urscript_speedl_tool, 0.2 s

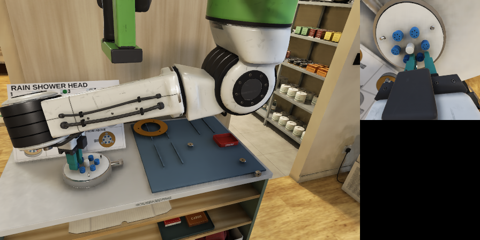R -336 560 672, 0 100 0, -9 0 -100, 25. Base. Camera 1463, 3 47 88, 100 -7 0

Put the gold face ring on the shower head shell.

speedl(in_tool([0.003, 0.003, -0.074, 0.00, 0.00, 0.00]), a=5)
rq_move(188)
set_base([0.000, 0.000, 0.00])
